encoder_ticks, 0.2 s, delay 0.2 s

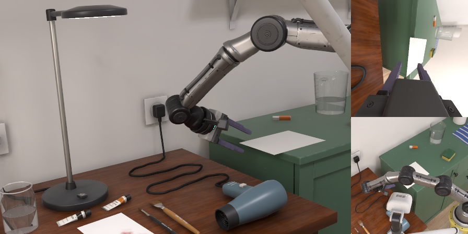R joints -36 60 15 59 -44 91 54, 466 129 34, -1 -86 -51, 0 -51 86, 44. Camera -466 920 399, 83 -51 -23, -54 -84 -5
1643,2725,2219,2720,1546,3082,2665,44

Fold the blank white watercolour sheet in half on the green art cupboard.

1678,2735,2259,2752,1487,3059,2707,44
